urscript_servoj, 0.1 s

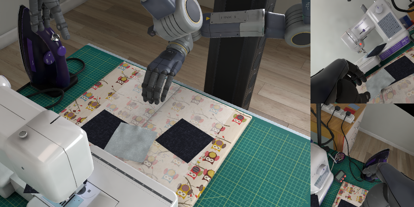R joints -48 50 49 113 -73 -113 57, 429 -240 320, 24 18 -95, -10 -97 -21, 96, tips 15 -12 123, 21 106 124, 4 106 125, -13 107 122, -28 104 102. L joints 16 -23 -81 82 -95 -72 93, 284 -72 94, 53 7 -84, -84 -7 -54, 22, tips 15 -29 125, 21 -65 125, 4 -65 125, -13 -66 122, -27 -67 110. Torso joints 650. Camera 824 324 711, -59 -42 -69, -57 82 -1
servoj([-0.8298, 0.8673, 0.8512, 1.9641, -1.2780, -1.9647, 0.9869]) # right
rq_move(0) # right
set_thumb([0.015, -0.012, 0.123]) # right
set_index([0.021, 0.106, 0.124]) # right
set_middle([0.004, 0.106, 0.125]) # right
set_ring([-0.013, 0.107, 0.122]) # right
set_little([-0.028, 0.104, 0.102]) # right
servoj([0.2806, -0.3972, -1.4145, 1.4376, -1.6497, -1.2542, 1.6292]) # left
rq_move(197) # left
set_thumb([0.015, -0.029, 0.125]) # left
set_index([0.021, -0.065, 0.125]) # left
set_middle([0.004, -0.065, 0.125]) # left
set_ring([-0.013, -0.066, 0.122]) # left
set_little([-0.027, -0.067, 0.110]) # left
set_torso([0.650])

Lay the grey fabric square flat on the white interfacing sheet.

servoj([-0.8300, 0.8671, 0.8510, 1.9636, -1.2782, -1.9643, 0.9877]) # right
servoj([0.0464, -0.3922, -1.2746, 1.5232, -1.7159, -1.3196, 1.6556]) # left
set_thumb([0.015, -0.028, 0.125]) # left
